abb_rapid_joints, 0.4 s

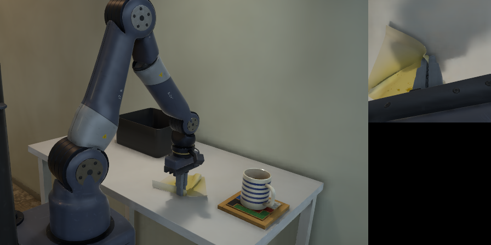R joints 9 27 115 -1 38 82, 380 -54 16, 0 -1 -100, -100 1 0, 2. Torso joints 531. Base. Camera -377 -680 534, 74 61 -29, 65 -76 5
MoveAbsJ [9.4,27.3,114.7,-0.6,37.9,81.6], vmax, fine, tool0;
g_MoveTo 1.6;
Set_torso [530.8];
Set_base [0.0,0.0,0.0];

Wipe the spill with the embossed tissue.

MoveAbsJ [9.4,27.5,114.7,-0.6,37.7,81.6], vmax, fine, tool0;
g_MoveTo 0.0;
Set_base [0.0,0.1,0.0];
